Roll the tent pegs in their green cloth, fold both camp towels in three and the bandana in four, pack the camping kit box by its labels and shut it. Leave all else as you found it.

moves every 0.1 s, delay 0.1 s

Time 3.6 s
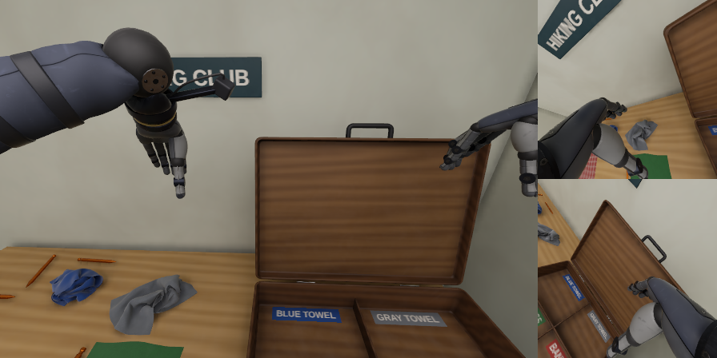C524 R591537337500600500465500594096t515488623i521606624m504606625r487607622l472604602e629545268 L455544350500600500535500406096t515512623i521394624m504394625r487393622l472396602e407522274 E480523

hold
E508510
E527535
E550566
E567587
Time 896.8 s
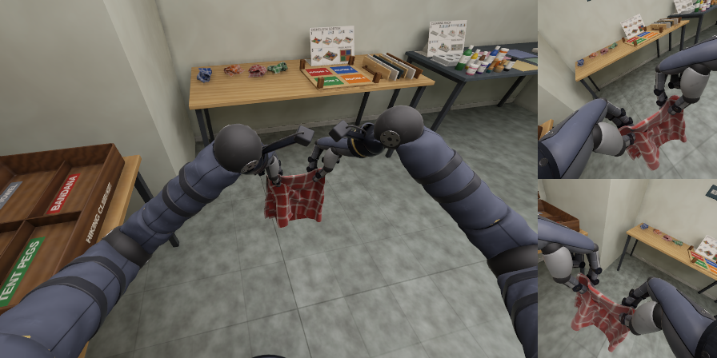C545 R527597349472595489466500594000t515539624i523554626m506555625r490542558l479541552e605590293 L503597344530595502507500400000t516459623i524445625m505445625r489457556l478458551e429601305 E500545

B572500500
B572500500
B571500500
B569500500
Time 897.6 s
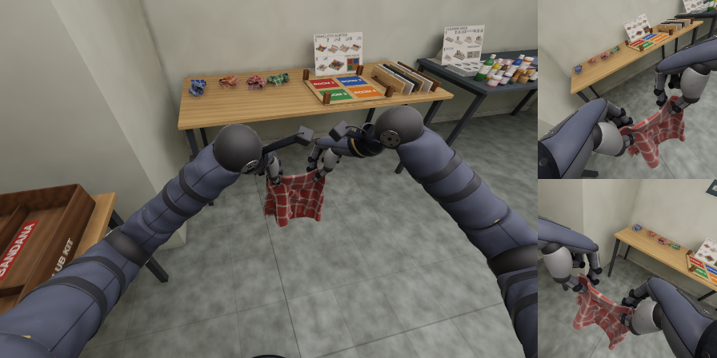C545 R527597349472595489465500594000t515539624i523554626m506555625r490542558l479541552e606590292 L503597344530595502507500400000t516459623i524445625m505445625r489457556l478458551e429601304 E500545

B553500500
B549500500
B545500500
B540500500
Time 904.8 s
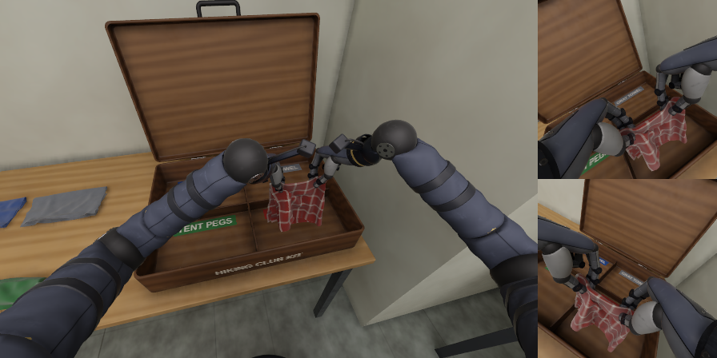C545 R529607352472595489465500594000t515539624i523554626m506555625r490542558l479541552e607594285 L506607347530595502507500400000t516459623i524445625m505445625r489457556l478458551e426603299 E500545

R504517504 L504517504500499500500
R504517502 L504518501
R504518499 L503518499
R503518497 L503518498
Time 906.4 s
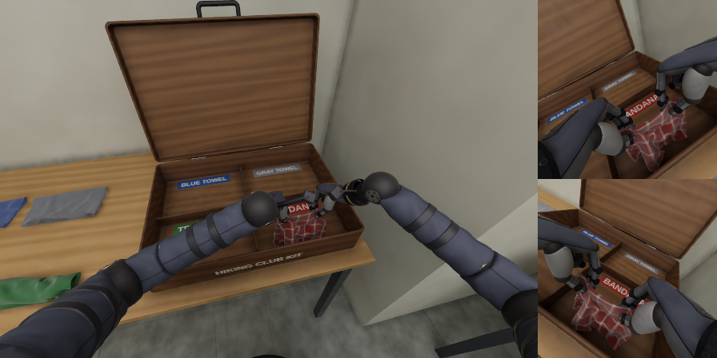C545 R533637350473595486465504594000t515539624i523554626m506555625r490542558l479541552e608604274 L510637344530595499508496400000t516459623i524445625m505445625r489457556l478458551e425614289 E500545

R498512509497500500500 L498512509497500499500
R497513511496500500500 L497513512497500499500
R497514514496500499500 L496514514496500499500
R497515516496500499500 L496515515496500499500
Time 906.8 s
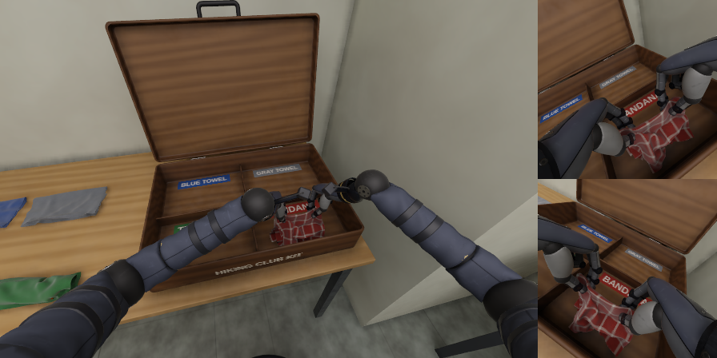C545 R532643354473594481465509593000t515539624i523554626m506555625r490542558l479541552e602605279 L508643349532595494508491401000t516459623i524445625m505445625r489457556l478458551e426614289 E500545

R497515516496500499500 L497515516496500499500
R497515515496500499500t500507498m500496498 L497515516496500499500
R497514515496500499500t500506498 L496514515496500499500
R497513514497500499500 L496513513497500499500e502496505
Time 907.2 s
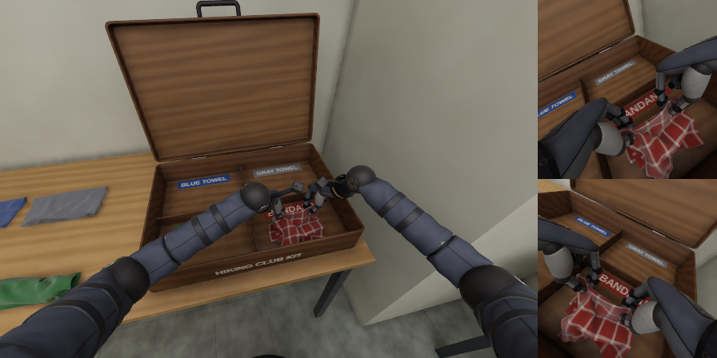C545 R531650361475593474465516592000t515539624i523554626m506554625r490542558l479541552e595606285 L507650356533594488508484402000t516459623i524445625m505445625r489457556l478458551e428613291 E500545

R497511513 L497511513498500499500
R497510512499501499500 L497510512
R498510512 L497510512499500500500
R498511512499500499500 L497511512
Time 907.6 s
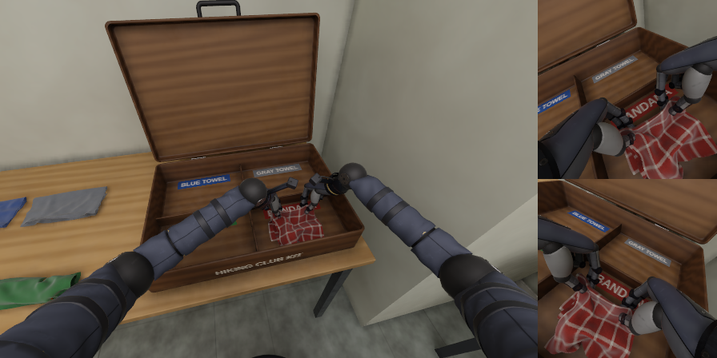C545 R530655367476593471465519592000t515539624i523554626m507554625r490542558l479541552e590606289 L506655361534593485507481402000t516459623i524445625m505445625r489457556l478458551e429612292 E500545

R497510512 L497511512499500500500
R497510512499500500500 L496511512498499499500
R498511511 L497510511
R498511511499500500500 L497510511499500500500
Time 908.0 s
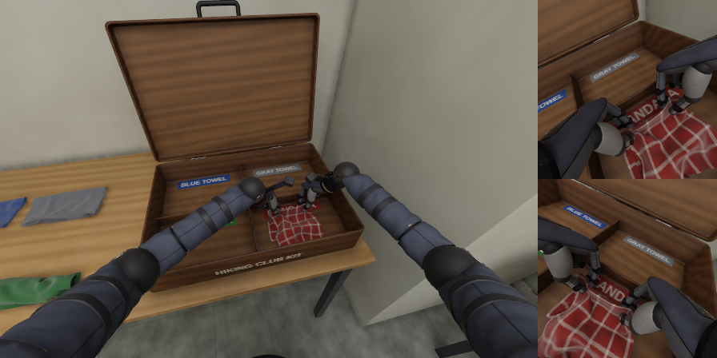C545 R529659372476592469465521591000t516539624i523554626m507554625r490542558l479541552e583605293 L505660367535592482508478403000t516459623i524445625m505445625r489457556l478458551e432611294 E500545

R498510510499500499500 L497510510
R499506506 L498506506
Rt500508498 L498504504m500505497
R500502503t500509497i499495498
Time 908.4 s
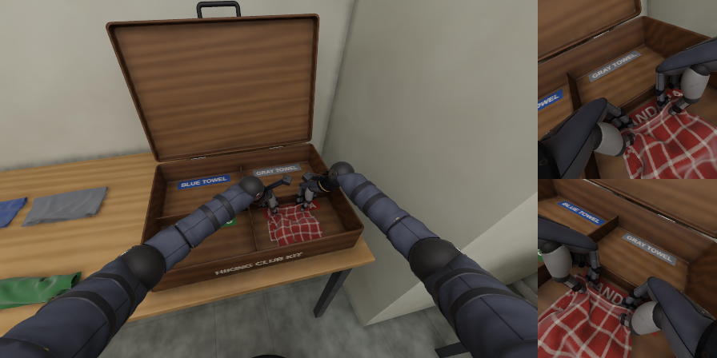C545 R528663376477592469465522591000t516538624i523554626m507553625r490542558l479541552e579604297 L504662370535592482507479403000t516460623i524445625m506447625r489457556l478458551e434610296 E500545

Rt500508498
Rt500510497i499494498m499497498r500501499
R500502500501500501500t500511497m499496498l500501499 L499503500500500500500
R501502496502500501500t501513496i499493498m499495498r500501498 L500503496502500500500
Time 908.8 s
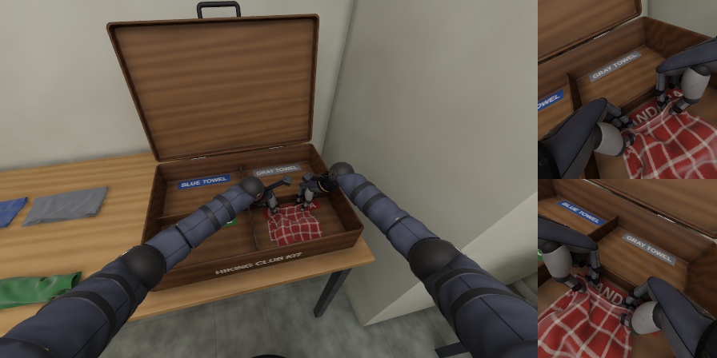C545 R528663375477592469465521591000t516538624i523554626m506553625r490542557l479541552e580605296 L504662370534592483508479402000t516460623i524445625m506447625r489457556l478458551e434611295 E500545

R502502494502500501500i499493497 L500504494502500501500
R501503494503500501500t500508497i499494498m500496498 L501503494502501501500
Rt500507498i499495498r500500501 L501502496t500494498i499503499m500504498
Rl500499501 Lt500496499i499502499m500503498
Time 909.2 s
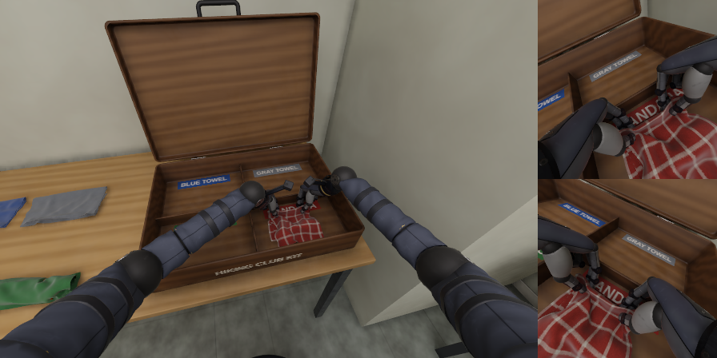C545 R528664373475593473465517592000t516539624i524553626m506554626r490543556l478542551e583607292 L504664367533593486508483402000t516460623i524445625m506445625r489457556l478458551e432612292 E500545

Rr500499501 Lr500500501l501501501
hold
R500500500 Lr500501501
R501500498t500505498i499498499m500498499r500500501l501500501 L500500497t500498499i500501500m500501499r500501502l500500501
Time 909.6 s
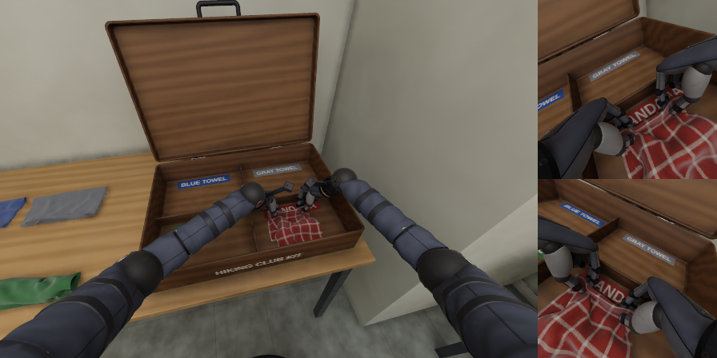C545 R528664373475593473465517592000t516538625i524553626m506554626r490542557l478541552e583607291 L504664367533593486507483402000t516460624i523445625m506445625r490457557l478459552e433612292 E500545

R501500495t500497499i500505500m500505500r500499504l500500503 L501500495t499505500i500495501m500495500r500501504l500500502
R502500493t499489500i500513500m500512500l500499503 L501500494t499513501i500489501m500489500l501502506
R501499494t499487500i500514500m500513500r500497504l501498506 L501499494t499514501i500488500m500488500r500501506l500501503
R501499496r500498504 L500499496m500489501r500501505
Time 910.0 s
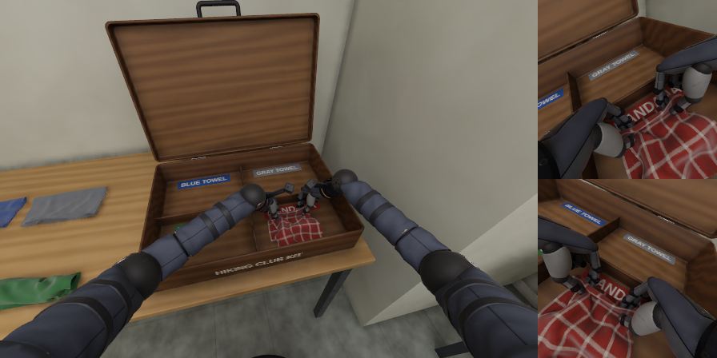C545 R529664371475593473465517592015t515532624i524562626m506562625r490541561l478540555e585608290 L505664365533593486507483402016t515468624i524437626m506438625r490459561l479460556e432613291 E500545

L500500498i500497500r500502503l500500502
Lm500499500r500500502
Rr500501501 Lr500500501
Rr500501501 Ll501500501
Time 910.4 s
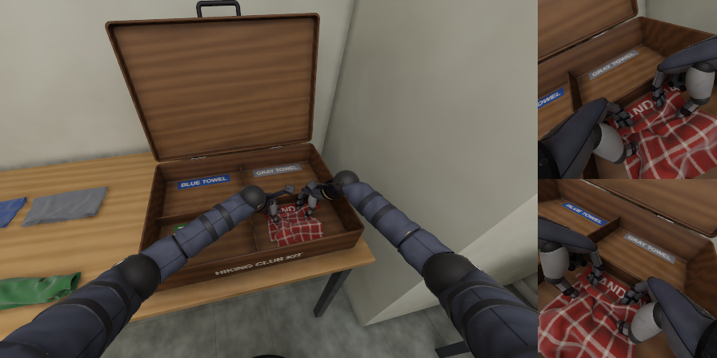C545 R529664370475593473465517592027t515526624i524568626m506568625r490539565l479539559e586608289 L505664365533593486507483402028t515475624i524432626m506431625r490460566l478461558e431613291 E500545

Rr500501501 Ll501500501
hold
R499495501501500500500 L500495501502500500500
R499487503504500501500 L499487504505500501500
R500483504506500501500 L499483504506500501500
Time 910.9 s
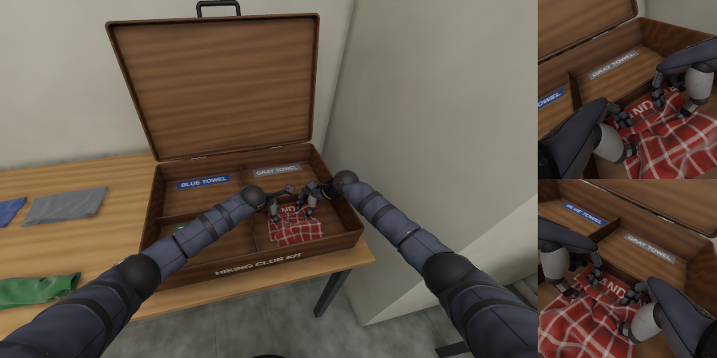C545 R529662370475593475465516592028t515526624i524568626m506568625r490540566l479539559e587607289 L505662365533594488507485401028t515475624i524432626m506431625r490460566l479461559e431613291 E500545

R500485502506500501500 L499484502506500501500e494497502
R500487501506500501500 L499487500505500501500e494497501
R500488501506500501500 L499488501505500501500e495498500
R501486498507500502500 L500486498507499501500e495501498
